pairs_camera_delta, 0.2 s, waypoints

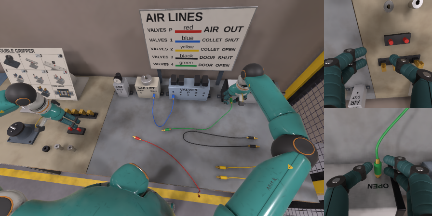R 355 -38 788, 8 39 92, -99 -4 11, 19, tips 0 -18 146, 12 18 147, -12 18 147. L -407 66 680, 10 46 88, -95 -20 22, 40, tips 0 29 145, 12 -28 147, -12 -28 146. Base. Camera 732, -8 -53 -85

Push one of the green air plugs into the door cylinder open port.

R: position x=+0 y=+0 z=+0 rotation rx=+0.0 ry=+0.2 rz=+0.3 grip=-8 thumb thumb_x=+0 thumb_y=+5 thumb_z=+0 index index_x=+0 index_y=-5 index_z=+0 middle middle_x=+0 middle_y=-5 middle_z=+0 | L: position x=+0 y=+0 z=+0 grip=-1 thumb thumb_x=+0 thumb_y=+0 thumb_z=+0 index index_x=+0 index_y=-1 index_z=+0 middle middle_x=+0 middle_y=+0 middle_z=+0 | base forward=+0 left=+0 turn_left=+0.0
